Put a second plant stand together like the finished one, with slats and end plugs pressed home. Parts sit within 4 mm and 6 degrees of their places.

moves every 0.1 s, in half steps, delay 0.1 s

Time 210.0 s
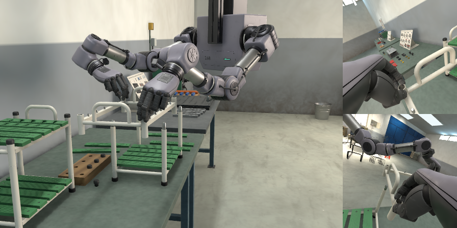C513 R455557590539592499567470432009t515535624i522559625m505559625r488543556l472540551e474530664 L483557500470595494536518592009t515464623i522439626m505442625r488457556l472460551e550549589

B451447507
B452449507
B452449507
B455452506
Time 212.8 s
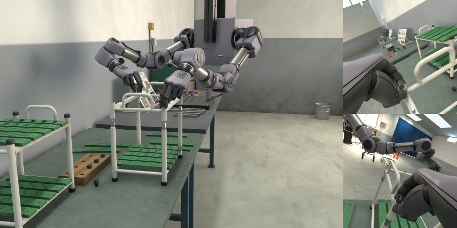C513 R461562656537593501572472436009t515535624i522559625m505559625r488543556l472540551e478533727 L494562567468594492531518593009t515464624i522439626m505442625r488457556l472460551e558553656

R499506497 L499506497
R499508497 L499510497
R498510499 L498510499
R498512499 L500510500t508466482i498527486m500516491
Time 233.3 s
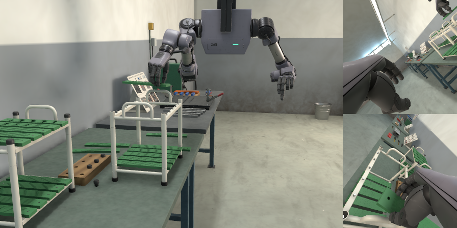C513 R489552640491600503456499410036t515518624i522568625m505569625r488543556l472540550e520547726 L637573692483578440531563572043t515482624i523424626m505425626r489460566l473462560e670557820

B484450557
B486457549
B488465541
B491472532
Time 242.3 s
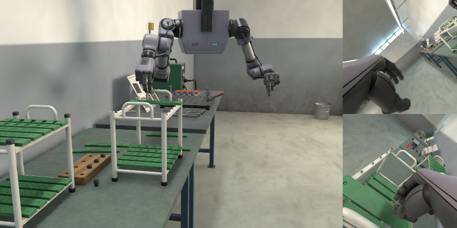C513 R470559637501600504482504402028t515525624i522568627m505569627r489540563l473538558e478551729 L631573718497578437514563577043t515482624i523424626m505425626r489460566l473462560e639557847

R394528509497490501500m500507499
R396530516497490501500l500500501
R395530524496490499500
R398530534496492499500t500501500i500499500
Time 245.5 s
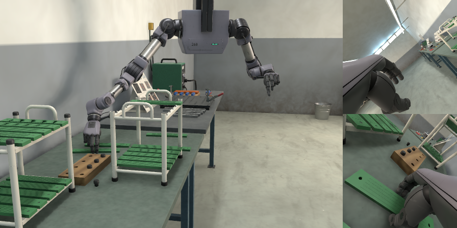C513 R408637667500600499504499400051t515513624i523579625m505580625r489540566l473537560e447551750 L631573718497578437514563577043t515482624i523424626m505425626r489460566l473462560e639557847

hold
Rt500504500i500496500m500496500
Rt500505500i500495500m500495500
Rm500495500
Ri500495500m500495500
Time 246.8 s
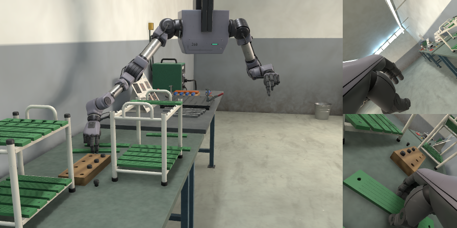C513 R408637666500600498504498400040t515514624i522569626m505570625r489540566l473537560e447551750 L631573717497578437514563577043t515482624i523424626m505425626r489460566l473462560e639557847

Rt503531493i499485495m500486495r500500497
Rt504539488i498481494m500483494l500500497
Rr500500497
R501502503i498481494r500500497l500500498
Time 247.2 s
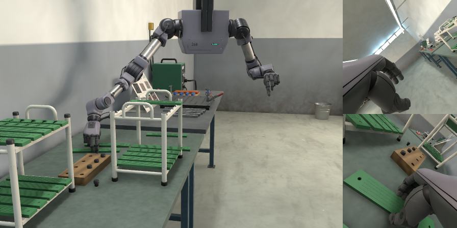C513 R407637667500600499504499400036t515517624i522568625m505568625r489540563l473538557e447551749 L631573718497578437514563577043t515482624i523424626m505425626r489460566l473462560e639557847

R501496503t503536489i499482494l500500498
R501488503t503532491i499484495m500486495r500500497l500500498
R499478502t503527493i499486496m500488495l500500498
R498474499t502523495i499488497m500490496r500501497l500501498
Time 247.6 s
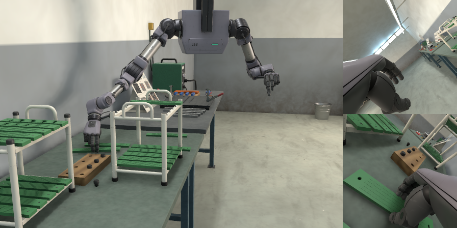C513 R408635667500600499504499400036t514517624i522568625m505568625r489540559l473538554e445552753 L631573718497578437514563577043t515482624i523424626m505425626r489460566l473462560e639557847

R500474500t502520496i499489497m500491497l500501498
R500476500t502518497i499490498m500492498l500501498
R500482500t502517497i499491498r500501499
R500490500t502519497i499490498l500501499
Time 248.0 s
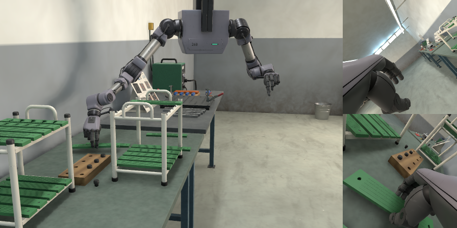C513 R408630667500600499504499400037t514517624i522568626m505569625r488541557l473539552e443553757 L631573718497578437514563577043t515482624i523424626m505425626r489460566l473462560e639557847

Rt502522496i499489497m500490497r500501499
Rt502524495i499487497m500489496r500502499l500501499
hold
R500492500i499488497
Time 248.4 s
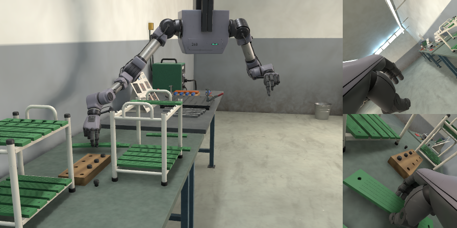C513 R408630667500600499504499400037t514517624i522568626m505568625r488543556l472540551e443553758 L631573718497578437514563577043t515482624i523424626m505425626r489460566l473462560e639557847

R500478500t503523495m500490496
R500458500t503522496i499489497
R498442499
R498428499
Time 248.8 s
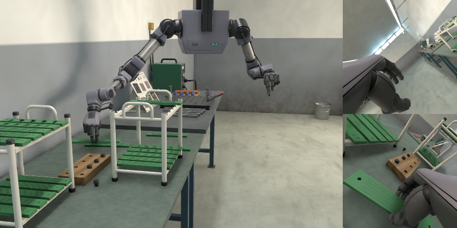C513 R408622667500600499504499400037t515517624i522568626m505568625r488543556l472540551e438551763 L631573718497578437514563577043t515482624i523424626m505425626r489460566l473462560e639557847

R500412500
R500400500
R499394502
R500388500
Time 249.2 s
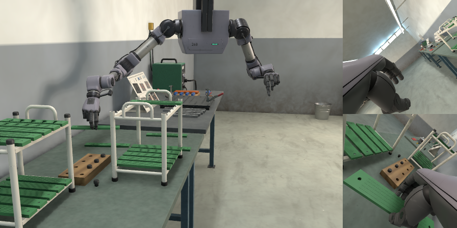C513 R408601668499600499503499400037t515517624i522568626m505568625r488543556l472540551e428543770 L631573718497578437514563577043t515482624i523424626m505425626r489460566l473462560e639557847

R498392499
R501392496
R507392492
R521406475
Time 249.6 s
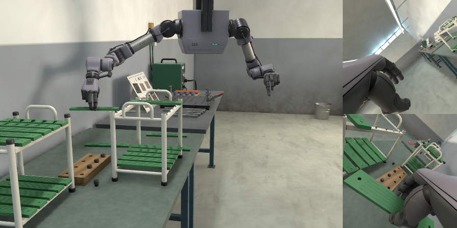C513 R408579667499600499503499400037t515517624i522568626m505568625r488543556l472540551e417527773 L631573718497578437514563577043t515482624i523424626m505425626r489460566l473462560e639557847

R539424452500504500500
R557452430500508500500
R564480420500510500500t501523495m500491497
R574494417500508500500
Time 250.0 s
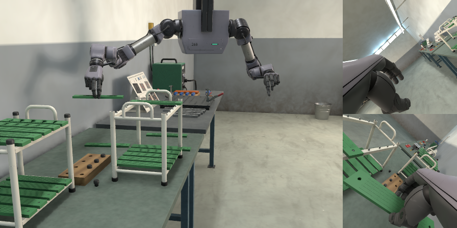C513 R418567654500600499499499400037t515517624i522568626m505568625r488543556l472540551e429538758 L631573718497578437514563577043t515482624i523424626m505425626r489460566l473462560e639557847

R581500419499508502500
R588502426499508502500
R593502434499506502500
R596502445499506502500
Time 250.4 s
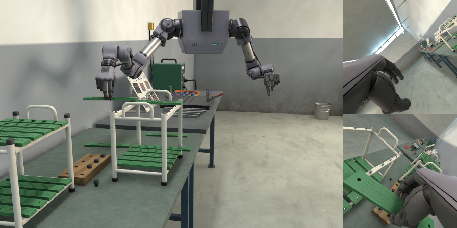C513 R436567639500600499493499400037t514517624i522568626m505568625r488543556l472540551e452547739 L631573718497578437514563577043t515482624i523424626m505425626r489460566l473462560e638557847

R602502451499508502500
R602502458499510502500
R603500462501510503500
R604500467501510503500
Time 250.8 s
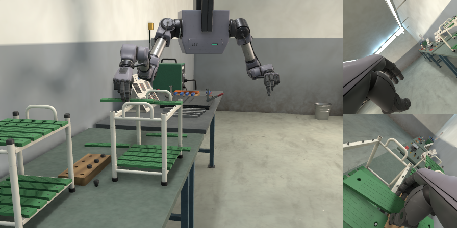C513 R457568630498600499487498401037t514517624i522568626m505568625r488543556l472540551e473549729 L631573718497578437514563577043t515482624i523424626m505425626r489460566l473462560e639557847

R607500470499510502500
R599502476499508502500t503522496
R580500482499506502500
R554500488
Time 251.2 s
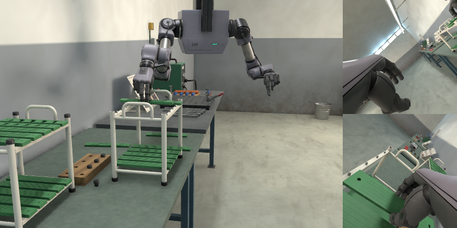C513 R478568624497600499481498402037t514517624i522568626m505568625r488543556l472540551e491548724 L631573718497578437514563577043t515482624i523424626m505425626r489460566l473462560e639557847

R523500495500502500500
hold
hold
hold
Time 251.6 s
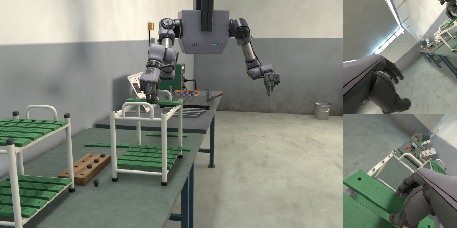C513 R481568624497600499480498402037t515517624i522568626m505568625r488543556l472540551e493547724 L631573718497578437514563577043t515482624i523424626m505425626r489460566l473462560e639557847

R499500497499500497500
R495502496499500496500
hold
R498500499501500498500
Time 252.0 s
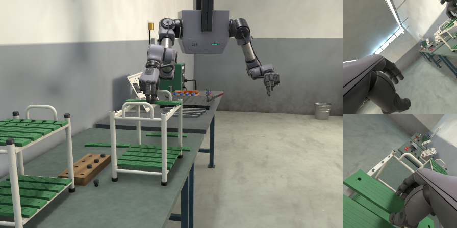C513 R480568623499600498480498402037t515517624i522568626m505568625r488543556l472540551e492547724 L631573718497578437514563577043t515482624i523424626m505425626r489460566l473462560e639557847

R500508500
R500514500
R500512500
hold
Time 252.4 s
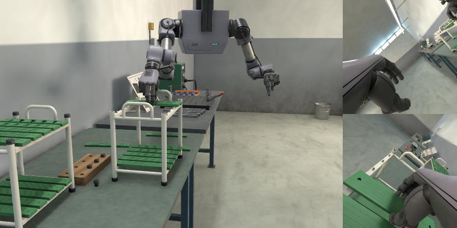C513 R480570623500600499480499402037t515517624i522568626m505568625r488543556l472540551e492547724 L631573718497578437514562577043t515482624i523424626m505425626r489460566l473462560e639557847

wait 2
Rt501511499i500495499m500495499
Rt499500500i500499500m500499500
R500500500t500499500i500501500m500501500
hold
Ri500501500m500501500
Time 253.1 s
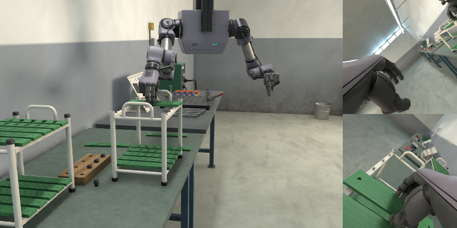C513 R480570623500600499480499402040t515515625i522570626m505570626r488543556l472540551e492547724 L631573718497578437514563577043t515482624i523424626m505425626r489460566l473462560e639557847

Rt500499500i500501500m500501500
Rt500496500i500504500m500504500
Rt500495500
Ri500502500m500502500
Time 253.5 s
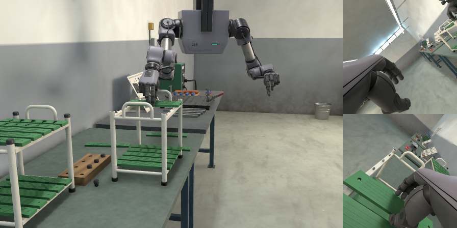C513 R480570623500600499480499402044t515514624i523573626m505573626r488543556l472540551e492547724 L631573718497578437514563577043t515482624i523424626m505425626r489460566l473462560e639557847

Rt500495500
R499494502i500499500
R501484503
R501480503t501507499i500497499m500497499r501497510l501498509
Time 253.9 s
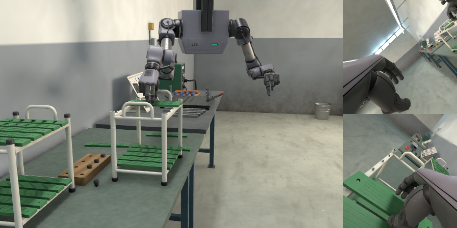C513 R480569623500600499480499402047t515511625i523573626m505573626r488543556l472540551e492547724 L631573718497578437514563577043t515482624i523424626m505425626r489460566l473462560e639557847

R502484501t501519498i499492498m500492498r500497508l501498507
R499490502t502529494i499486496m500488496r500499503l500500503
R499492502503502499500t500499501i500500501m500501501r500500503l500500502
R501494504t499492502i500503502m500501502
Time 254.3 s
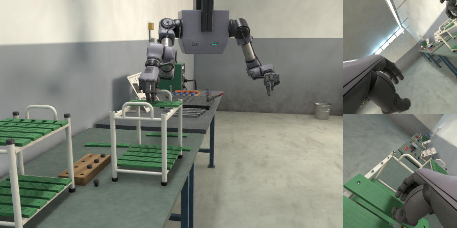C513 R480566624500600499479499402017t516532622i522563624m505565623r489541563l473538557e492547723 L631573718497578437514563577043t515482624i523424626m505425626r489460566l473462560e639557847

R501492503t499492503
Rt500504500i500497500m500496500l500500501
R499500502t500506500m500497500
R500504500t500506500i500495500m500495500
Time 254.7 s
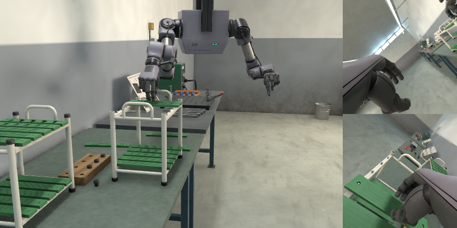C513 R480565624500600500479500402023t515526624i522565626m505565625r489540566l473538559e492546723 L631573718497578437514563577043t515482624i523424626m505425626r489460566l473462560e639557847

R500506500t500505500
R500506500t500504500i500495500m500495500
R500506500t500504500
R500506500t500504500i499495500m500495500
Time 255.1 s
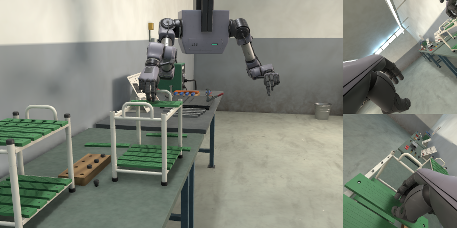C513 R480566624500600500479500402013t515532624i522560626m505560625r489540566l473538559e492547724 L631573718497578437514563577043t515482624i523424626m505425626r489460566l473462560e639557847

R500506500t500504500
R500510500t500504500i499494500m500495500
R501516503t500505500i499493499m500495500
R501520504t500505500m500495500
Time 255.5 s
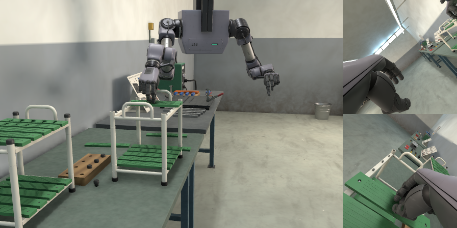C513 R480568624500600499479499402002t515537625i521554626m505554625r489540566l473538559e492548724 L631573718497578437514563577043t515482624i523424626m505425626r489460566l473462560e639557847

R501524504t500505500
R500528506t500506500i500499500
Rt502516494i499493497m500493496r500500499l500500499
R502520507t504530485i499485493m500486492r500500497l500500497
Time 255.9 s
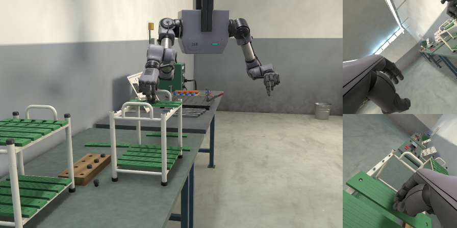C513 R480568624500600499479499402000t515541625i521551625m505550625r489540565l473538559e492548725 L631573717497578437514563577043t515482624i523424626m505425626r489460566l473462560e639557847

R501508504t506539477i498479490m500482489
R501492503t506538477i498479490m500484490r500500497l500500498
R500478500r500500497l500500498
R499476497i498479489l500500498
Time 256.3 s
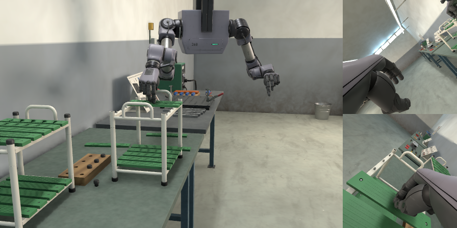C513 R481567625500600500479500402000t514545623i521550625m505546623r489541561l473538556e492547724 L631573718497578437514562577043t515482624i523424626m505425626r489460566l473462560e639557847

R499488497t505526487i499485493m500491495r500500497l500500498
Rt504524488m500492495r500501497l500501498
Ri499486493r500501498
Rr500501499l500501499
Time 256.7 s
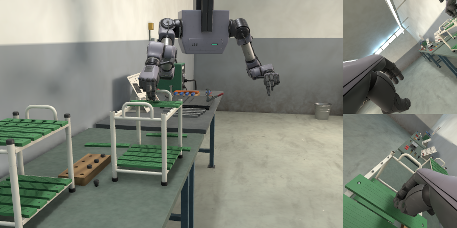C513 R480565624500600500479500402000t514544623i521551625m505546623r488541558l473539553e492546723 L631573718497578437514563577043t515482624i523424626m505425626r489460566l473462560e639557847

Rt505528485i499484492m500490493
Rt504526486i499485493m500491494r500501498l500501498
Rt503521489i499488495m500494496
R496488501t502516491i499492496m500498498r500500499l500500499
R488468504501500498500t500497498i501508501m500512502r500499504l500499503
R462462513497502495500t499475501i502524502m500523503r500499505l501498507
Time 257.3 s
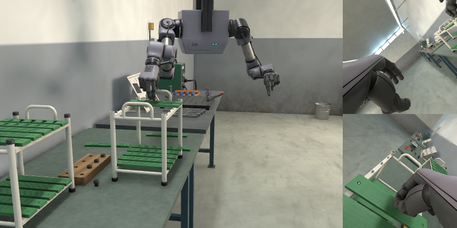C513 R480564625500600500479500402000t515544622i521552625m505548623r488542556l472539552e491546723 L631573718497578437514563577043t515482624i523424626m505425626r489460566l473462560e639557847

R426480526496502492500t499467502i502526502m500527503r500499505l500498507
R403502540496500492500t500473502i502520500m500523501r500499506
R398512547494498494500t500488500i501509499r500499505l500500502
R405524551490496497500m500505500
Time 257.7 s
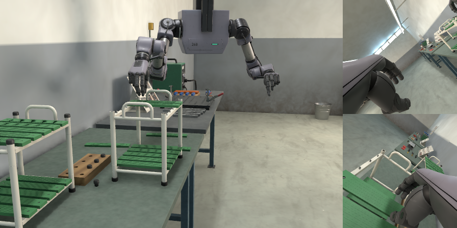C513 R464560631505600497478498402049t514514624i523579627m505578626r489540564l473537559e474550729 L631573718497578437514563577043t515482624i523424626m505425626r489460566l473462560e639557847

R414538556491492503500i500501499
R428554560491490508500t501500500
R438568560491488510500m500499499
R451578560492488510500
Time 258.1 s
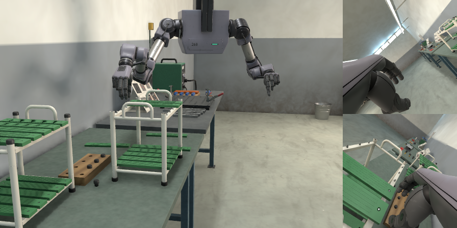C513 R447569642502600490484491402053t514513624i524580626m505581626r489540566l473537560e454555749 L631573718496578437514563577043t515482624i523424626m505425626r489460566l473462560e639557847

R459584560494488511500t500501501i500499500
R467584561495488509500
R469588563498490508500
R469584561498492506500t500501500
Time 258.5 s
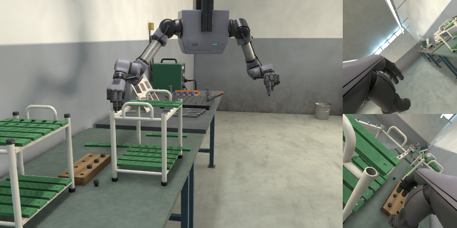C513 R439587655496599486494486401051t515514625i523580626m505580625r489540566l473537560e443557768 L631573718497578437514562577043t515482624i523424626m505425626r489460566l473462560e639557847

R471584564501492504500
R467582567504494501500
R464578570506496500500
R458574570507498498500
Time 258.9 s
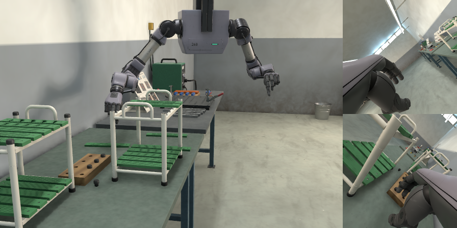C513 R432604669494599487499487401050t515514625i523580626m505580625r489540566l473537560e436555782 L631573718497578437514562577043t515482624i523424626m505425626r489460566l473462560e639557847

R455568572508502494500
R451566572511506493500
R445560570513510492500
R454558556513510494500
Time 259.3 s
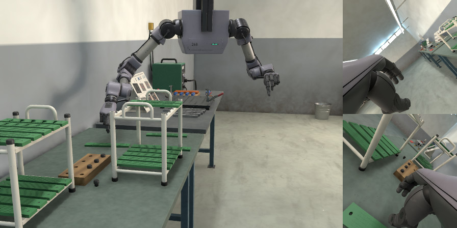C513 R422619684497600494497494400050t515514625i523580626m505580625r489540566l473537560e431550790 L631573718497578437514563577043t515482624i523424626m505425626r489460566l473462560e639557847

R472554533508506496500
R492540512
R499520504
hold
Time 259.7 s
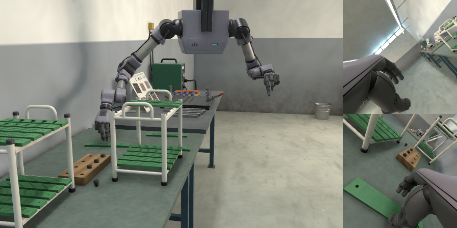C513 R417629691500600499493499400050t515514625i523580626m505580625r489540566l473537560e433552790 L631573718497578437514563577043t515482624i523424626m505425626r489460566l473462560e639557847

hold
hold
R503514499502502501500
R503528499
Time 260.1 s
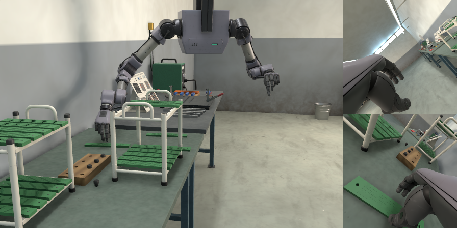C513 R417629691500600499493499400050t515514625i523580626m505580625r489540566l473537560e434553790 L631573718497578437514563577043t515482624i523424626m505425626r489460566l473462560e639557847

R504532501501502498500
R501530503
R500526500
R501522498
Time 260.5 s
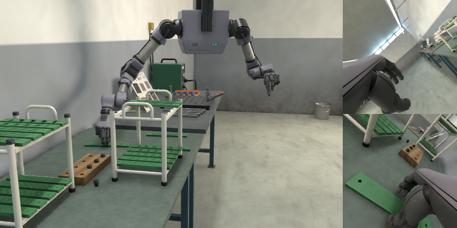C513 R417636691501600500491500400050t515514625i523580626m505580625r489540566l473537560e438557788 L631573718497578437514563577043t515482624i523424626m505425626r489460566l473462560e639557847

R500512500
R499506502
hold
Rt500504500i500496500m500497500
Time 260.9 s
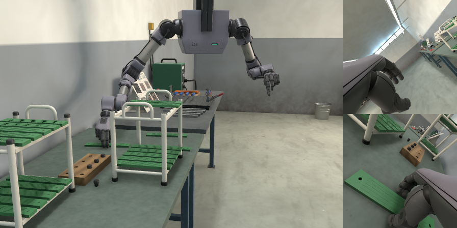C513 R417637691500600500491500400052t515513624i523579626m505580625r489540566l473537560e439557787 L631573718497578437514563577043t515482624i523424626m505425626r489460566l473462560e639557847

Rt500505500i500495500m500495500
Rm500495500
Rt500505500i499494500m500495500
Rt500505500i499494500m500495500
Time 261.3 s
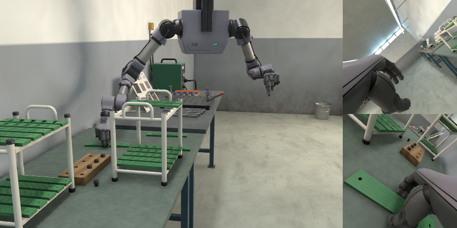C513 R417637691500600500491500400045t515514625i523575626m505574625r489540566l473537560e439557787 L631573718497578437514563577043t515482624i523424626m505425626r489460566l473462560e639557847

Ri499494500m500495500
Rt500505500i499493500m500495500
Rt500506500i499493500m500499500
Rt500501500i499492500m500501500
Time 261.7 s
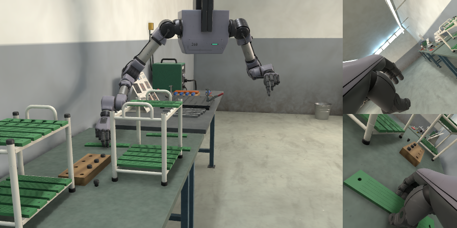C513 R417637690500600499492499400039t515516625i522570626m505570626r489540566l473537560e439557787 L631573717497578437514563577043t515482624i523424626m505425626r489460566l473462560e639557847

Rt500509499i500494499m500496499
Rt502523495i499488496m500489496r500500498l500500498
Rt503537489i499482493m500483493r500500497
Rt503535490m500485494r500500497l500500497
R501502504t503531491i499484495m500486495r500500497
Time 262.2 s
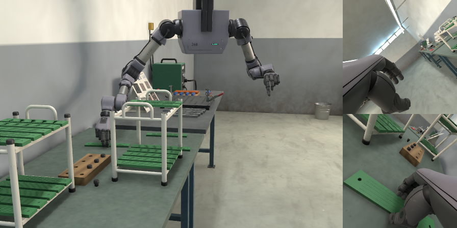C513 R417637691500600499491499400036t515518624i522568626m505569625r489540564l473538558e439557787 L631573718497578437514563577043t515482624i523424626m505425626r489460566l473462560e639557847

R501496504t503530492m500487496r500500497l500500498
R499486502t503527493i499486496m500488496r500500497l500500498
R500478500t502524494i499487496m500489496r500500497l500500498
R499472497t502521495i499488497m500491497r500501497l500500498
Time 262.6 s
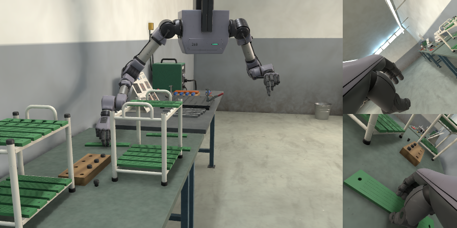C513 R418635691500600500491500400036t515517624i522569626m505569625r489540560l473538555e437556789 L631573718497578437514562577043t515482624i523424626m505425626r489460566l473462560e639557847

R500474500t502519496i499489497m500492497l500501498
R500476500i499490498r500501498l500501498
R500482500t502521496i499489497r500501498l500501498
R500492500t502523495i499488497m500490497r500501499
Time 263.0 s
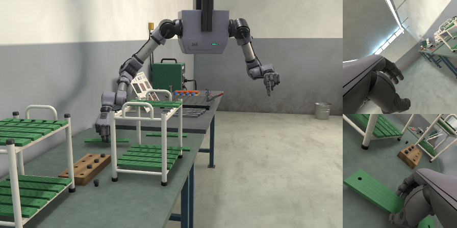C513 R417630691500600499491499400037t515517624i522569626m505569625r488541557l473538552e434553790 L631573718497578437514563577043t515482624i523424626m505425626r489460566l473462560e639557847

Rt502524495i499487497r500501499l500501499
Rt503525494i499487496m500489496
Rl500501499
hold
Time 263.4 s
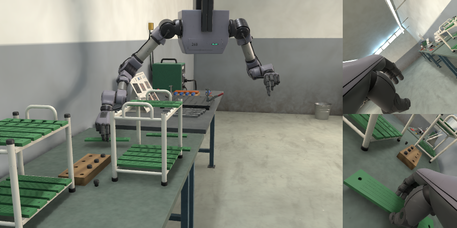C513 R418630691500600500491500400036t515517624i522569626m505569625r488543556l472539551e434553790 L631573718497578437514563577043t515482624i523424626m505425626r489460566l473462560e639557847

R499498497500502500500
R496488492500510500500t502527494i499486496m500488496
R490478484499520502500
R487468477499528502500
